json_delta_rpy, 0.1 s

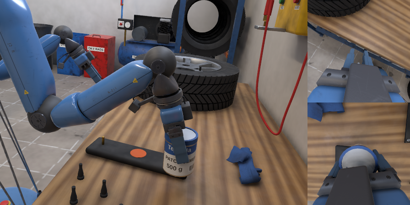R 412 -538 119, 26 -21 -94, -63 -78 0, 84. L 483 83 125, 55 -29 -79, -47 -88 0, 28. Camera -23 -949 454, 59 73 -35, 79 -60 9

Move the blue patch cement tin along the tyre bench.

{"right": {"position": {"x": -7.9, "y": -12.5, "z": -8.6}, "rotation": {"roll": 0.2, "pitch": 0.0, "yaw": -1.5}, "grip": 0.81}}
